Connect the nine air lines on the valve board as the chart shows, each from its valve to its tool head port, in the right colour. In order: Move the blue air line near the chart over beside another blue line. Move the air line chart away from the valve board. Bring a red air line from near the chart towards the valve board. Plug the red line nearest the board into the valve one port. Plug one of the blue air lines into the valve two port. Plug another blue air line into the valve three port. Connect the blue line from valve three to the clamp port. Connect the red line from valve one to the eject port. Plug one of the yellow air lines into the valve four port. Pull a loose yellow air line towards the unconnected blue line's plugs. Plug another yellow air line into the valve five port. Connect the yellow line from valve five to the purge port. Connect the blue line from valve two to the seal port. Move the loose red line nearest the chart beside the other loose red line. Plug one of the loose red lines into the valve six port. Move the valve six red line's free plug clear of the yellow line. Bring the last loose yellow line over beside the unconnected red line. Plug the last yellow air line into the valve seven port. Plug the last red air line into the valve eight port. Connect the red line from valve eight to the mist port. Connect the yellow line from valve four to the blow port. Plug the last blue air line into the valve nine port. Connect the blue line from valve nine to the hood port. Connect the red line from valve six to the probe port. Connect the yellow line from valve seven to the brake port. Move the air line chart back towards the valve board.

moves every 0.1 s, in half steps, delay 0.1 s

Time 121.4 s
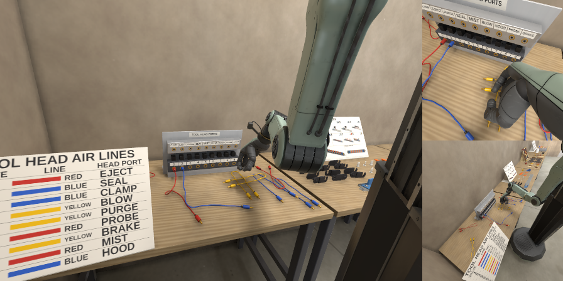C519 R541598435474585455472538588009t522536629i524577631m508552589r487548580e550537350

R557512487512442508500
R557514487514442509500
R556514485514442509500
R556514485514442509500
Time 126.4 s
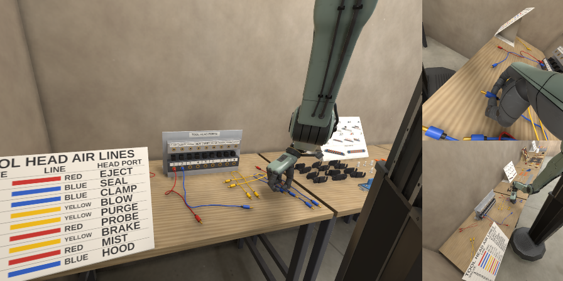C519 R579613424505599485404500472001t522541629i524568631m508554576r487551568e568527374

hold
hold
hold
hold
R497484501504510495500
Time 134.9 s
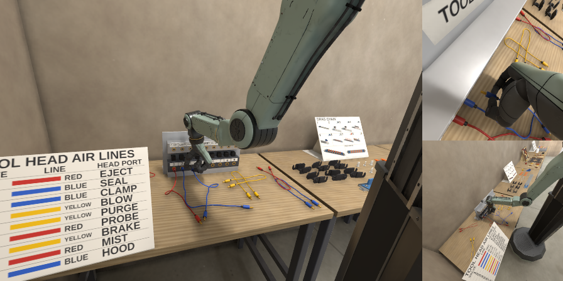C519 R482609451452588496585548522001t522541628i524568631m508554576r487552567e527530368

R498504514499504502500
hold
hold
R500500500
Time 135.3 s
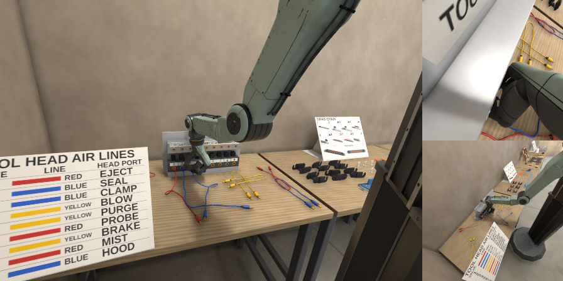C519 R481612454450586497585550517001t522541628i524568631m508554576r487552567e525528373

hold
hold
R498500504
R497500505t502505498i501494496
R499500506
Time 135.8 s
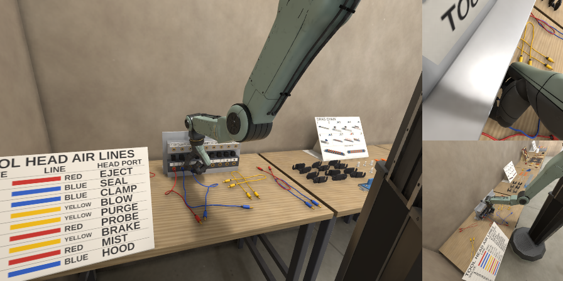C519 R481612454450586497585550518001t522541628i524568631m508554576r487552567e525527373

R499502506
R499500506
R497500505
R498500504
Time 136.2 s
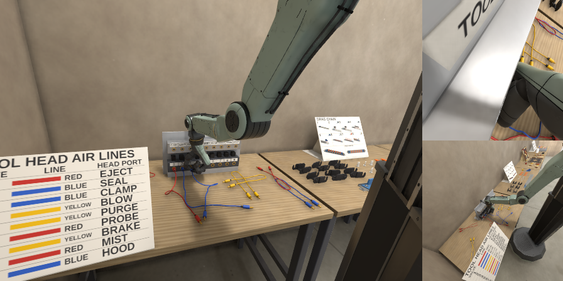C519 R480612456450586497585550517001t523541629i525568630m508554576r487552567e524527375

hold
hold
R498500504500498500500t501511496i502490495m500499501r500499502
R497500505t502517492i503484491
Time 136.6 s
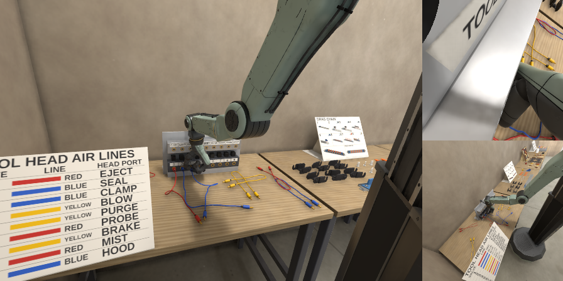C519 R480612456450586497585550518001t523541629i525567630m508554576r487552567e524526375

R497498507502498501500t503520490i504482489r500499501
R496498509502496501500
R495498511i503481488m500501499r500500499
R495498511502498501500
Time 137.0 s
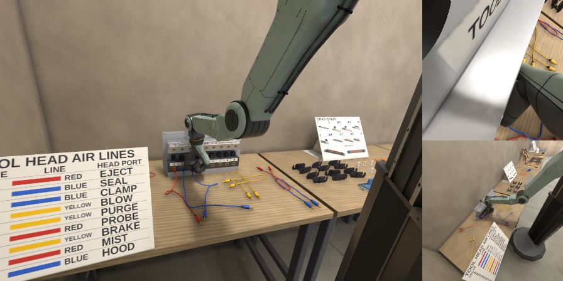C519 R480612456450586496584550520000t522543628i525568630m508553577r487551568e524526375

R494498508
R493498510
R492496512
R491496514
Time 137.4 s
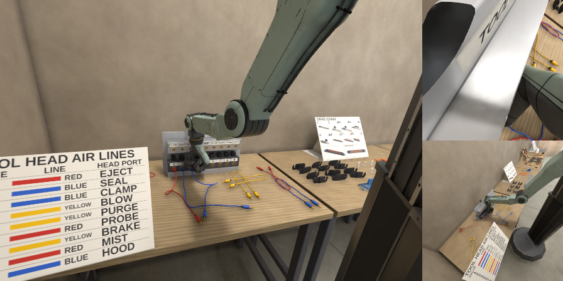C519 R480612457449586496584550520000t522543628i525568630m508554576r487551568e523526376

R490498515
R490496517
R491496518
R491496518
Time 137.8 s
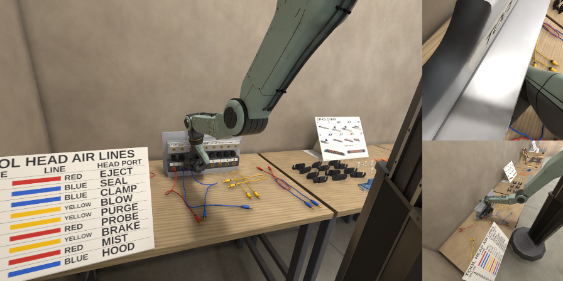C519 R479612458449586497584550520000t522543628i525568630m508554576r487551568e523525377

R491496514
hold
hold
hold
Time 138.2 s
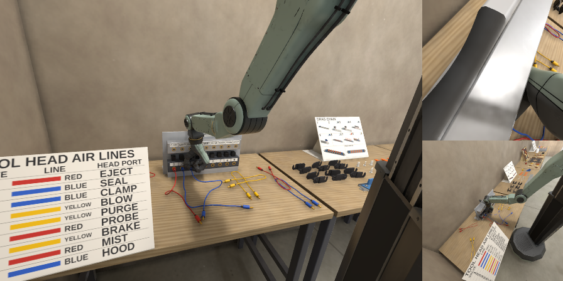C519 R479612459449586497584550520000t522543628i525568630m508554576r487551568e523524378

hold
hold
R497498505t502509496i502489495
R500498500t500499500i500499500
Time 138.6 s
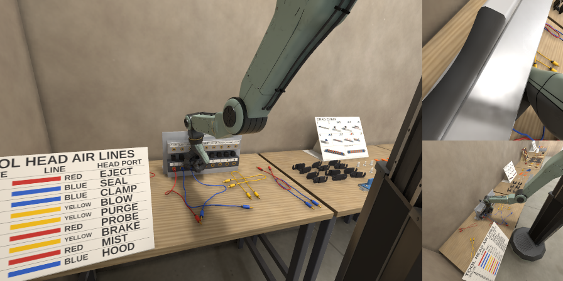C519 R479612459449586497584550520000t522543628i525568630m508554576r487551568e523524378

R501498498i500501500
R500500500
Rt500500499i500500499
Rt500499499i500501499
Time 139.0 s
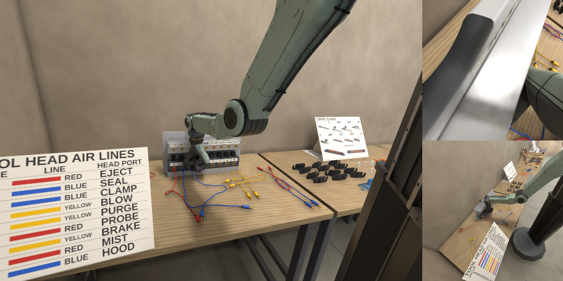C519 R479612459449586497584550521002t522541628i525570631m508554576r487551568e523525377

Rt500495499i499505499m500500501r500500501
R501498498t500493500i499508499m500499506r500498506
R507488495t501495501i499506500m500498509r500497508
R515478492t500499501m500498509r500497508
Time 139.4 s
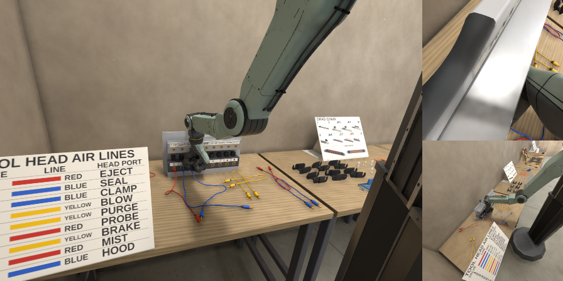C519 R479612459449586497584550521008t522537627i524574630m508554578r487551569e523525377

R521472488i499500501m499500507r500499506
R522466486m499500505r500500504
R519460474502500501500t500501500i500499500
R515454460506498501500
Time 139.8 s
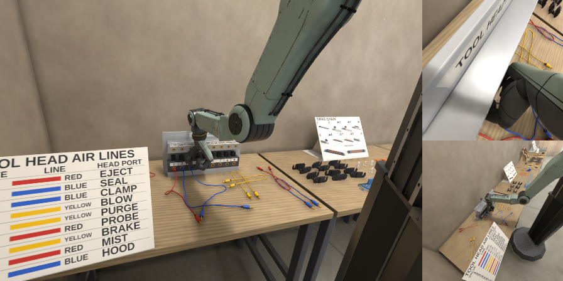C519 R484605456449586497584550521010t522536628i523577631m508552588r487548578e527528372

R509448444508498502500
R506442436506498501500
R504452444504498502500
R503466461503498504500
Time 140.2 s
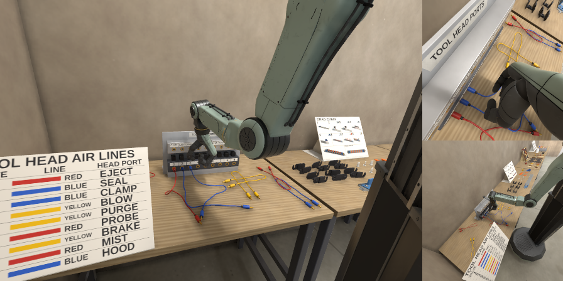C519 R486594445449586501584549524009t522536628i523577630m508552589r487548579e533534358

R501484480
R498496495
hold
R500500500500500500500
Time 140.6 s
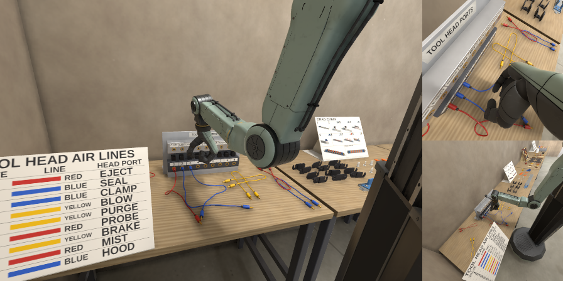C519 R487589440448585502583550526009t522536628i523577630m508552589r487548579e535535353

R501500498
R501502494502490501500
R503506488504478502500
R507510481505464503500
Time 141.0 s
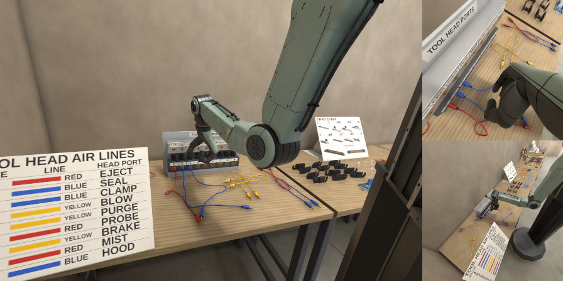C519 R487589440447585501582550529009t522536628i523577630m508552589r487548579e536536352

R508512475508452502500
R510514469510444503500
R511514468511442505500
R510514465513442506500
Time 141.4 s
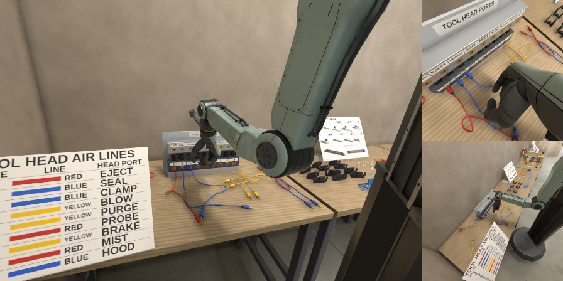C519 R488592434448585487566549557009t522536628i523577630m508552589r487548579e541537345

R510514465513440504500
R508514464514440502500
R508514464513440504500
R507516461513440504500
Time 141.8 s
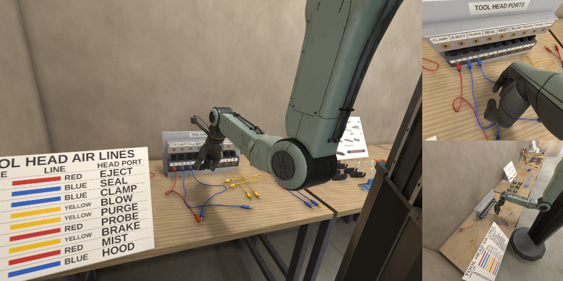C519 R491595425455585473531543585009t522536628i523577630m508552589r487548579e546538335

R507516461514442502500
R507516461514442502500
R507516461514442502500
R507518461516442503500
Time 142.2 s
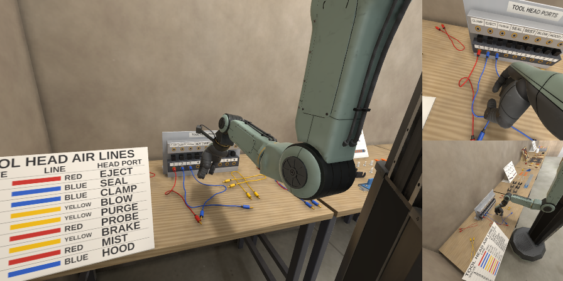C519 R493599416468588464488534593009t522536628i524577630m508552589r487548579e549538328

R506518459515440505500
R506518461515440505500
R507520461518442504500
R507522463518442504500
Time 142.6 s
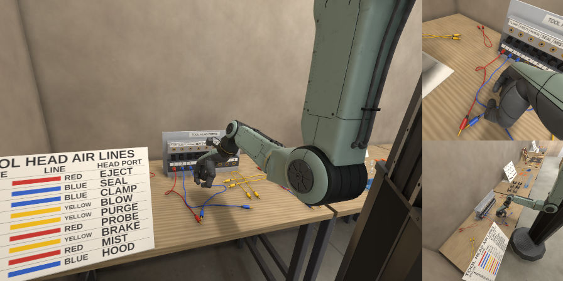C519 R495603407483592464446522581009t522536628i523577630m508552589r487548579e550538324

R506522465517442506500
R507522468517442506500
R506524469517442506500
R504524478517444506500
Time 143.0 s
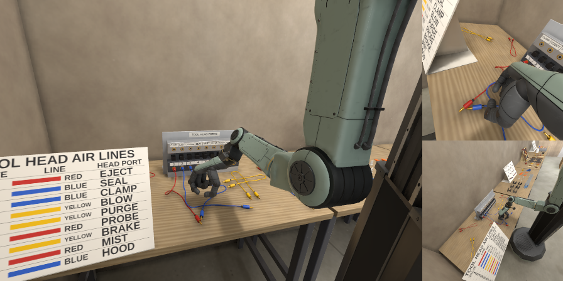C519 R497608400493596472415509552009t522536628i523577630m508552589r487548579e550537322

R504524482515448505500
R503518490512460503500
R501512494507474503500
R500506496504486502500
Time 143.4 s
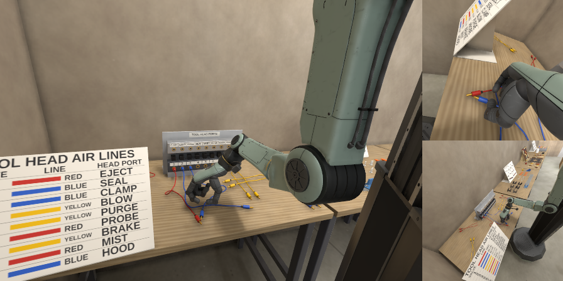C519 R498613396498598483401501517009t522536628i523577630m508552589r487548579e549538325

hold
hold
R499512497500498500500
R497526492500496500500
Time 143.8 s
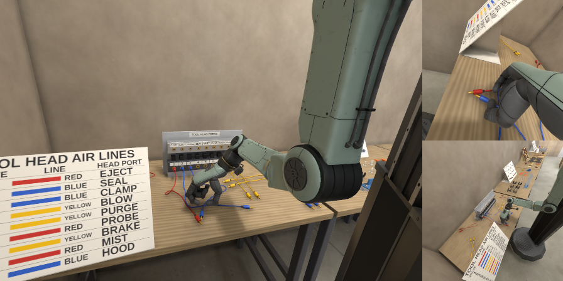C519 R498614396499599484401500511009t522536628i523577630m508552589r487548579e549538325

R497532492499496502500
R498530495
R501528498500498500500
R500524500
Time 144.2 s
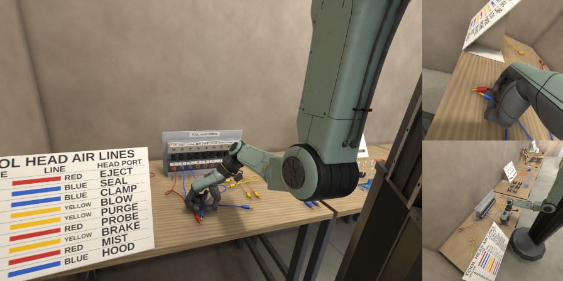C519 R497620394498599484400500508009t522536628i523577630m508552589r487548579e549538327

R500514500
hold
hold
Rt500502500i500497500
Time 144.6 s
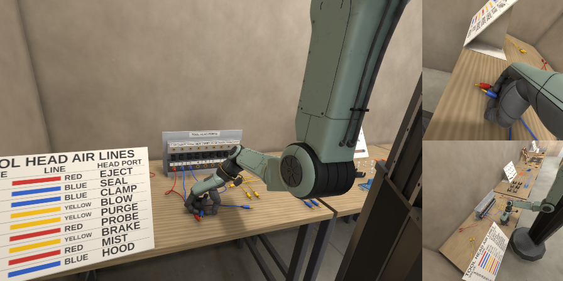C519 R497623394498599484400500507009t522537628i524576630m508552589r487548579e548538328

Rt500504500i500496500
Ri500495500
Ri500495500
Ri500495500
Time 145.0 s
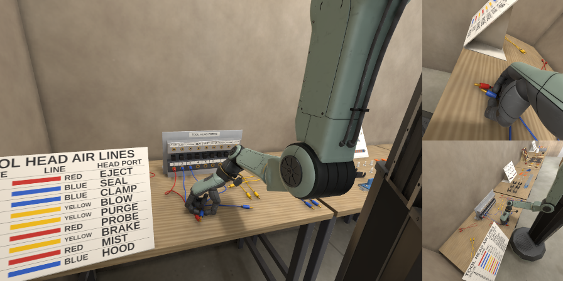C519 R497623394498599484400500507004t522540628i524574631m508552589r487548579e548538328

Rt500501500i500495500
Rt500502500i501495500
Rt500499500i500499499
Rt501502499i501496498m500500499r500500499
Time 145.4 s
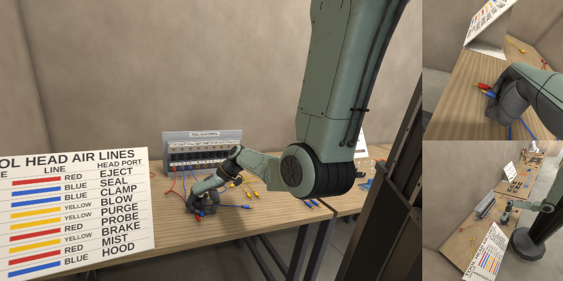C519 R497623394498599484400499507002t522541629i524571631m508552589r487548579e548538328

Rt501505498i501494497m500500496r500500497
Rt501506498r500500496
Ri501494498m501500496
R501498498m501500496r500500497
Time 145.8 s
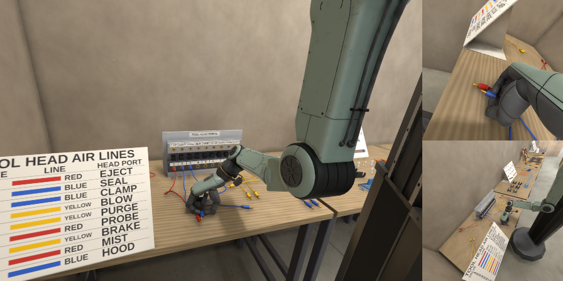C519 R497623394498599484400499507000t522541628i524569630m508552586r487548576e548538328

R501492498m500500496r500500497
R500486500m500500496r500500497
R500478500t501506497i501494497m500500496r500501497
R500472500m500500496r500501497
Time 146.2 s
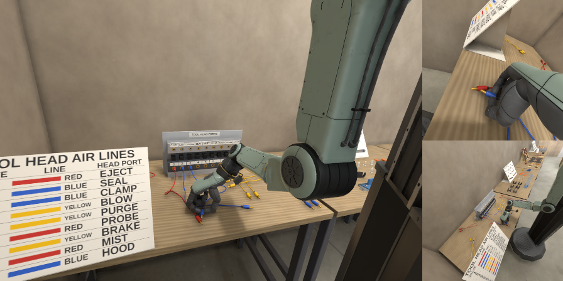C519 R497621394499599484400500507000t522541628i525569631m508552581r487548572e549538328

R500468500
R500470500m500501498r500501497
R500476500500500500500
R500484500
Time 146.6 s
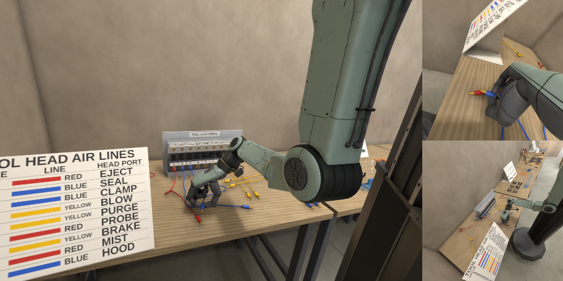C519 R497614394499599484400500507000t523542628i525569631m508553577r487550569e549538325

Rt500505498m500501499r500502499
hold
hold
R497490505498510499500
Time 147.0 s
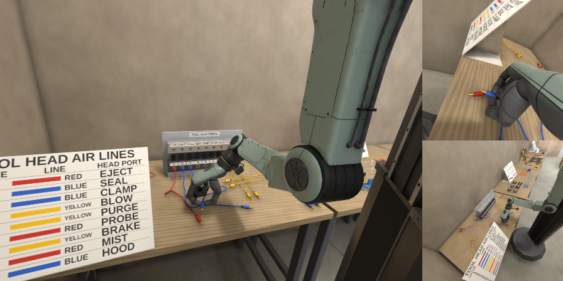C519 R497613394499599484400500507001t522542628i525569631m508554576r487552567e549538325

R495478511497522496500
R491468518495532493500
R486460524493542492500
R482456533494548495500
